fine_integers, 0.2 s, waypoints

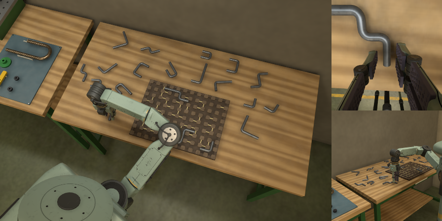R 504 329 35, 0 0 -100, 42 -91 0, 29. Base. Camera 295 -263 1332, 29 27 -92, 63 -78 -3
50392,32907,3524,-30648,-6766,52,2935,0,0,0

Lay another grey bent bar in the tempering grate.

50239,32857,2468,-30647,-6769,36,2935,0,0,0
